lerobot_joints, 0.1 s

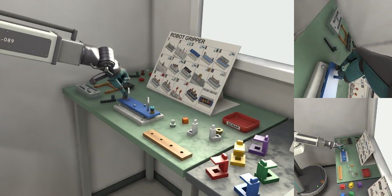R joints 26 71 59 44 -43 -111, 645 -198 62, 37 -33 -87, 65 76 -1, 0, tips 15 38 122, 16 62 122, 7 33 70, -8 28 64, -17 31 57. Torso joints 708. Base. Camera -281 -968 529, 76 53 -38, 58 -82 0
{"j1.pos": 26.0, "j2.pos": 71.1, "j3.pos": 59.4, "j4.pos": 44.1, "j5.pos": -42.8, "j6.pos": -111.3, "grip.pos": 0, "thumb_x.pos": 15.3, "thumb_y.pos": 37.7, "thumb_z.pos": 121.6, "index_x.pos": 15.8, "index_y.pos": 61.7, "index_z.pos": 122.1, "middle_x.pos": 6.9, "middle_y.pos": 32.7, "middle_z.pos": 70.1, "ring_x.pos": -7.6, "ring_y.pos": 28.5, "ring_z.pos": 64.4, "little_x.pos": -16.8, "little_y.pos": 31.0, "little_z.pos": 56.7, "t1.pos": 708.0, "forward.pos": 0.0, "left.pos": 0.0, "turn_left.pos": 0.0}

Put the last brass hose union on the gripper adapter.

{"j1.pos": 25.6, "j2.pos": 71.0, "j3.pos": 57.7, "j4.pos": 43.6, "j5.pos": -41.6, "j6.pos": -109.9, "grip.pos": 1, "thumb_x.pos": 17.1, "thumb_y.pos": 53.6, "thumb_z.pos": 114.9, "index_x.pos": 17.9, "index_y.pos": 47.3, "index_z.pos": 118.6, "middle_x.pos": 6.8, "middle_y.pos": 32.6, "middle_z.pos": 70.4, "ring_x.pos": -7.7, "ring_y.pos": 28.5, "ring_z.pos": 62.9, "little_x.pos": -16.0, "little_y.pos": 30.7, "little_z.pos": 58.2, "t1.pos": 708.0, "forward.pos": 0.0, "left.pos": 0.0, "turn_left.pos": 0.0}
